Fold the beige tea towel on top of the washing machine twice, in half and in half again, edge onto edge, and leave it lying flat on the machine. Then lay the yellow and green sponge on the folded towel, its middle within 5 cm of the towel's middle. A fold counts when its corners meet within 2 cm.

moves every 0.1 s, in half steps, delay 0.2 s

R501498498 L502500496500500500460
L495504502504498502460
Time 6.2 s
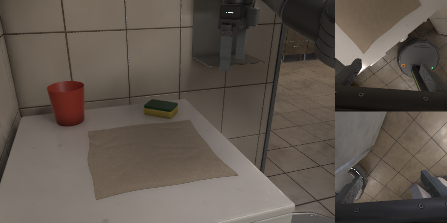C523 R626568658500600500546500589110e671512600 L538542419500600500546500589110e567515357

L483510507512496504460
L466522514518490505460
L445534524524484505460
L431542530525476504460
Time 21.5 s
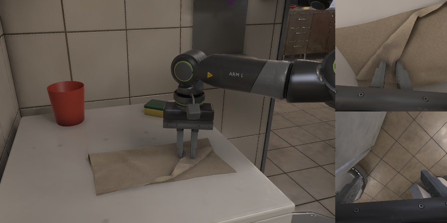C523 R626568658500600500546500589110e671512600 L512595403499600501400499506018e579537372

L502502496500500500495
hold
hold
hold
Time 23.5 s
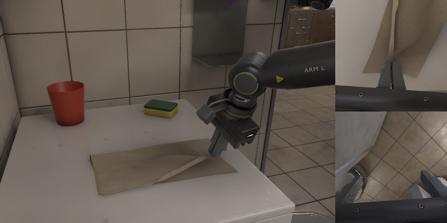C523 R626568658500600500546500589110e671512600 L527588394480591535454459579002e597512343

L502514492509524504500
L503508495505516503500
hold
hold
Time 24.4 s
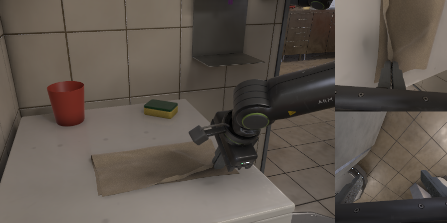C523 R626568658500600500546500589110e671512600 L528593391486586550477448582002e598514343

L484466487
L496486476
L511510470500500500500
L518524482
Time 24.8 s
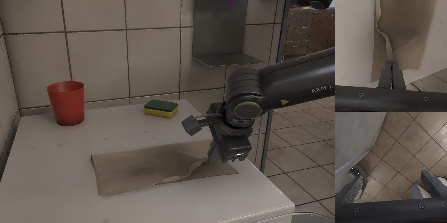C523 R626568658500600500546500589110e671512600 L524587390486586550477449583002e595509341

L519528498
L513520504
L508510506
hold
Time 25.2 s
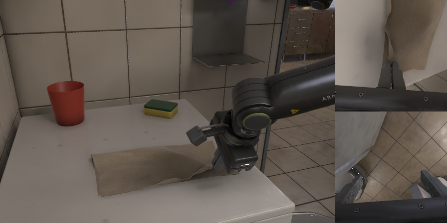C523 R626568658500600500546500589110e671512600 L527591386487586550477449583002e598510342

L503500499
L501500498
hold
L503498499500500500526
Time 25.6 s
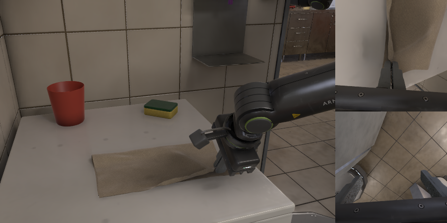C523 R626568658500600500546500589110e671512600 L528593387486586549477449583002e598512342

L503496499
L503494499
L501494498
L502492496
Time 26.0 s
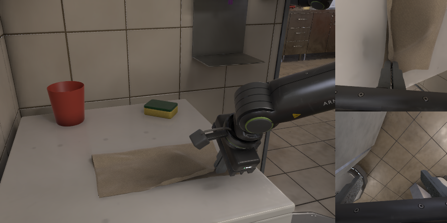C523 R626568658500600500546500589110e671512600 L528593387487586549477449583002e598512342

L504490493
L506484487497500501500
L506472483486500497500
L504460484473500491500
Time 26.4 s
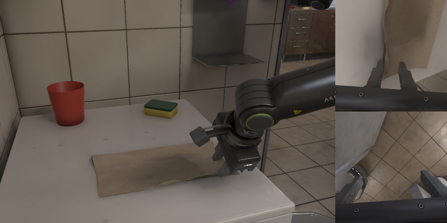C523 R626568658500600500546500589110e671512600 L528591387487586549477449583028e598510341

L498464495465500489500
L493472505462500490500
L494482508470500492500
L497490505480500495500
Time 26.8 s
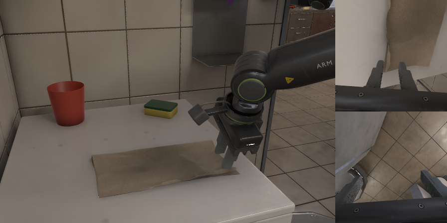C523 R626568658500600500546500589110e671512600 L529584384491594533475466591028e594501338

L500496500490500497500
L501498498
hold
hold
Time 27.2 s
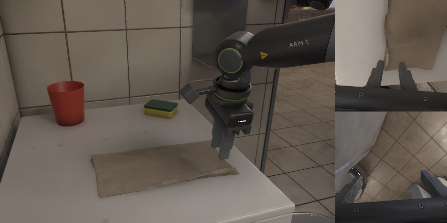C523 R626568658500600500546500589110e671512600 L527581385495598517474483595028e590505341

hold
hold
L502498501
hold
hold
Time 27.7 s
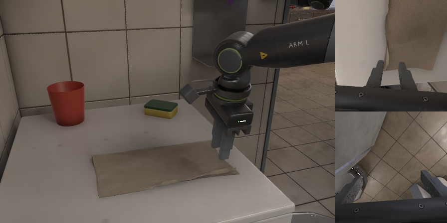C523 R626568658500600500546500589110e671512600 L528582385496598517474482595028e590505341

L503500499
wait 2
L503504504496500500472
L504510511492500498500
L503518521488500496500
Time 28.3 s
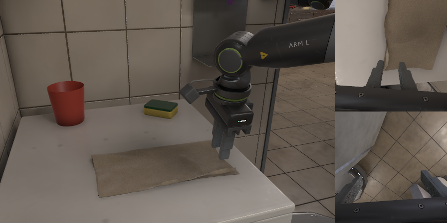C523 R626568658500600500546500589110e671512600 L528582386496599516474483595028e590505341

L504528531484500496500
L504536531482500495500
L504540522482498495500
L505538507
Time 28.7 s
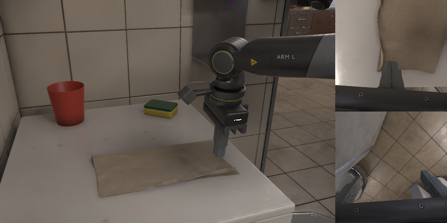C523 R626568658500600500546500589110e671512600 L528587391498600507474493596000e591518348

L506532492
L507518477
L507506472
L509500473
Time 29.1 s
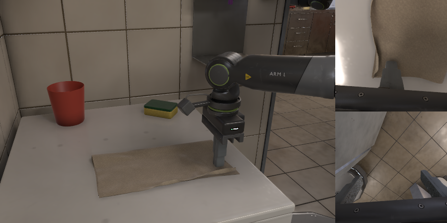C523 R626568658500600500546500589110e671512600 L529595392500600500473500596000e592529356

L507498477
L505498480
L505500480
L508500479
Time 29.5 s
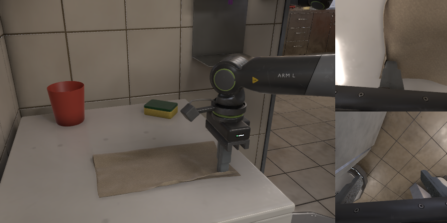C523 R626568658500600500546500589110e671512600 L530595387500600500473500596000e594526353

L507500481
L505500480
L505498480
L506494483
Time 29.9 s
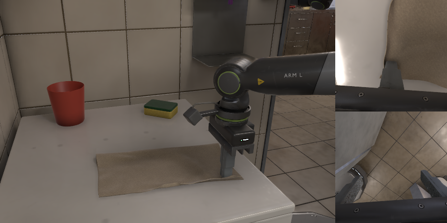C523 R626568658500600500546500589110e671512600 L532595383500600500473500596000e595522350

L505490485
L504476487
L504464488
L504468493
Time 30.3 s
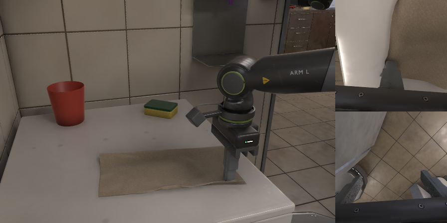C523 R626568658500600500546500589110e671512600 L533593379500600500473500596000e595519347

L504480496
L502490496
hold
hold
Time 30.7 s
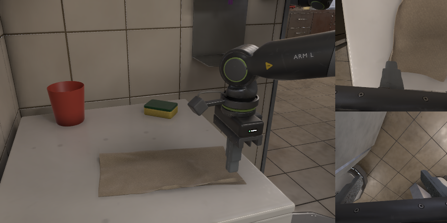C523 R626568658500600500546500589110e671512600 L533588378500600500473500596000e594511343

L503500504498516499500
L507502508497532501500
L508504511497548501500
L508504511497560501500
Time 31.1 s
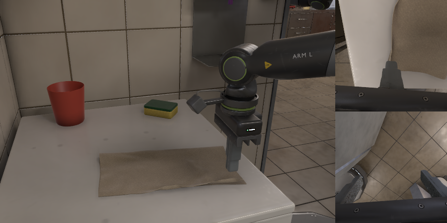C523 R626568658500600500546500589110e671512600 L533588379500600500481500598000e594511343

L508506511495566502500
L506510510496566500500
L504516506496560500500
L504520502496550500500
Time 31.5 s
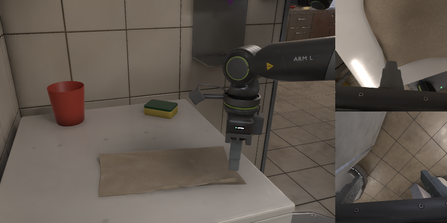C523 R626568658500600500546500589110e671512600 L535589381498600497527503596000e595515345

L504522500498530499500
L503522499
L501516498
L501510498
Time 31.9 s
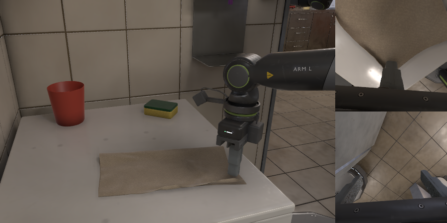C523 R626568658500600500546500589110e671512600 L535593382498600495555505584000e598521348

hold
hold
L501500498
hold
hold
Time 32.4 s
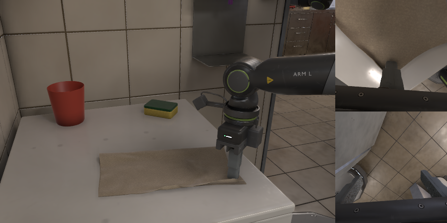C523 R626568658500600500546500589110e671512600 L535595382498600496555505583000e598523349

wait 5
L501500498500500500530
hold
hold
L501502498
hold
L501502498
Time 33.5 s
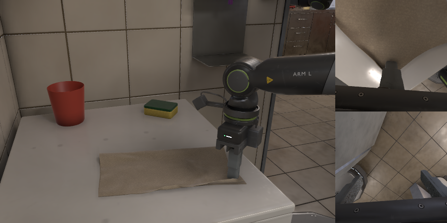C523 R626568658500600500546500589110e671512600 L535595382498600495555505584000e598522349

L499502497
L496502491
L492502485
L493502483
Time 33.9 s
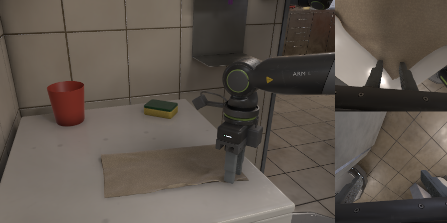C523 R626568658500600500546500589110e671512600 L535595382498600496555505584030e598522349

L494500486
hold
hold
hold
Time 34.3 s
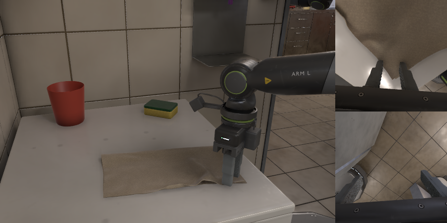C523 R626568658500600500546500589110e671512600 L533595379498600496555505584030e597521348

L501486498499500502490
L496470498499502502490
L479446498500508500493
L457430501501516498500
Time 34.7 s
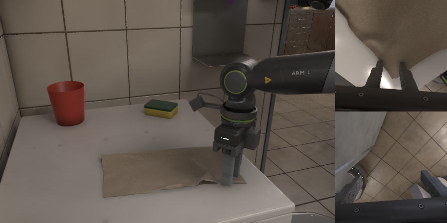C523 R626568658500600500546500589110e671512600 L533594379497600495555505584030e596520348

L428434504502530496500
L406446504502540496500
L397450504502546496500
L395448503501550498500
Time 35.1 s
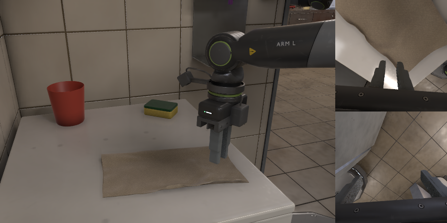C523 R626568658500600500546500589110e671512600 L523581380498600496566505575023e586511345

L397450504501552498500
L398454502501552498500
L395460503503548499500
L394466505502542501500
